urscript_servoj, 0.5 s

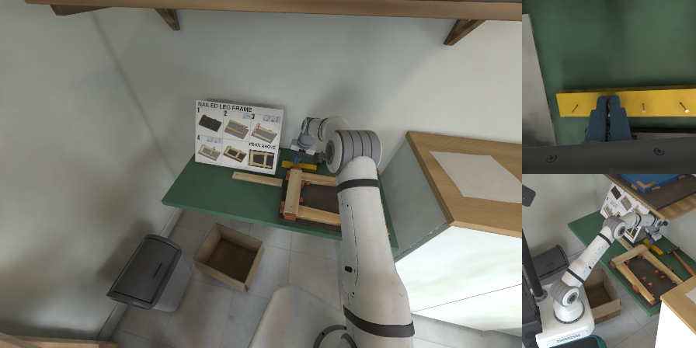R joints -28 58 63 10 52 7, 685 372 854, 6 18 -98, 28 -95 -16, 2. Torso joints 477. Base. Head 29 47. Camera -7 190 1508, 60 33 -73, 49 -87 0
servoj([-0.4954, 1.0081, 1.0942, 0.1659, 0.9111, 0.1247])
rq_move(250)
set_torso([0.477])
set_base([0.000, 0.000, 0.0000])
set_head([0.5068, 0.8210])

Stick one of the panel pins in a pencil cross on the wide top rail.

servoj([-0.5585, 1.0356, 1.0308, -0.0952, 0.9876, 0.3190])
rq_move(254)
set_base([0.000, 0.000, -0.0003])
set_head([0.5092, 0.8209])
